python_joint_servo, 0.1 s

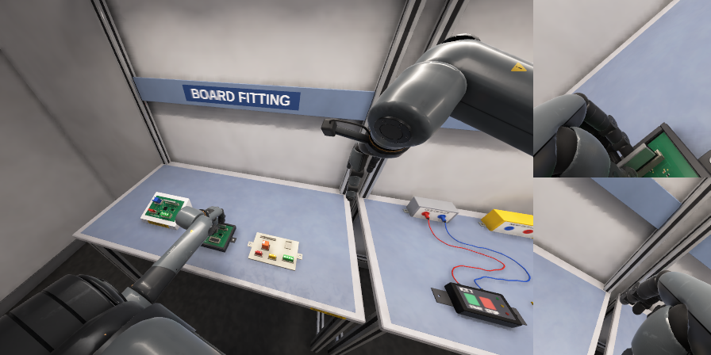R joints 89 53 -54 106 -110 96 -111, 505 -8 480, 0 0 -100, 100 0 0, 96, tips 17 -13 122, 29 106 123, 6 107 125, -18 107 121. L joints -14 29 3 102 23 -47 10, 482 449 57, 7 1 -100, -99 -15 -7, 8, tips 16 -35 123, 25 -60 125, 6 -59 125, -14 -43 57. Torso joints 841. Base. Camera 127 37 746, 70 33 -63, 43 -90 0
right.servo_j([1.558, 0.919, -0.950, 1.856, -1.928, 1.667, -1.943])
right.gripper.move(0.096)
right.move_thumb(0.017, -0.013, 0.122)
right.move_index(0.029, 0.106, 0.123)
right.move_middle(0.006, 0.107, 0.125)
right.move_ring(-0.018, 0.107, 0.121)
left.servo_j([-0.248, 0.506, 0.056, 1.773, 0.403, -0.826, 0.167])
left.gripper.move(0.008)
left.move_thumb(0.016, -0.035, 0.123)
left.move_index(0.025, -0.060, 0.125)
left.move_middle(0.006, -0.059, 0.125)
left.move_ring(-0.014, -0.043, 0.057)
torso.move(0.841)
base.move(0.000, 0.000, 0.000)

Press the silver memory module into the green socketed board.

right.servo_j([1.558, 0.920, -0.949, 1.856, -1.928, 1.668, -1.943])
left.servo_j([-0.254, 0.517, 0.066, 1.809, 0.410, -0.857, 0.176])
left.gripper.move(0.016)
left.move_thumb(0.016, -0.031, 0.123)
left.move_index(0.024, -0.063, 0.125)
left.move_middle(0.006, -0.063, 0.125)
left.move_ring(-0.014, -0.042, 0.061)
